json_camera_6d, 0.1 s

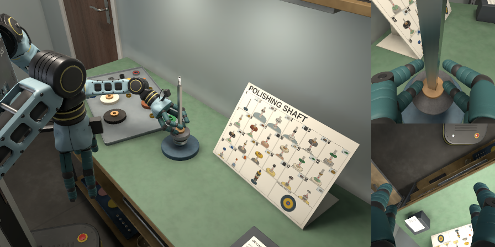R -210 94 636, 0 80 60, -20 -59 78, 112, tips 19 -66 131, 19 66 131, -19 66 131, -19 -66 131. L -17 8 1149, 73 68 -7, -54 51 -67, 25, tips 19 21 131, 19 -20 131, -19 -23 132, -19 23 131. Base. Camera 812, 0 -80 -60
{"right": {"position": [-0.210, 0.094, 0.636], "rotation": [-0.980, 0.117, -0.162, -0.200, -0.591, 0.781], "gripper": 0.112, "thumb": [0.019, -0.066, 0.131], "index": [0.019, 0.066, 0.131], "middle": [-0.019, 0.066, 0.131], "ring": [-0.019, -0.066, 0.131]}, "left": {"position": [-0.017, 0.008, 1.149], "rotation": [0.419, -0.529, -0.738, -0.539, 0.508, -0.671], "gripper": 0.025, "thumb": [0.019, 0.021, 0.131], "index": [0.019, -0.020, 0.131], "middle": [-0.019, -0.023, 0.132], "ring": [-0.019, 0.023, 0.131]}, "base": [0.000, 0.000, 0.000]}

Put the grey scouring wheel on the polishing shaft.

{"right": {"position": [-0.210, 0.094, 0.636], "rotation": [-0.980, 0.116, -0.163, -0.200, -0.592, 0.781], "gripper": 0.112, "thumb": [0.019, -0.066, 0.131], "index": [0.019, 0.066, 0.131], "middle": [-0.019, 0.066, 0.131], "ring": [-0.019, -0.066, 0.131]}, "left": {"position": [-0.018, 0.009, 1.149], "rotation": [0.422, -0.528, -0.737, -0.539, 0.507, -0.672], "gripper": 0.033, "thumb": [0.019, 0.027, 0.133], "index": [0.019, -0.027, 0.133], "middle": [-0.019, -0.027, 0.134], "ring": [-0.019, 0.028, 0.133]}, "base": [0.000, 0.000, 0.000]}
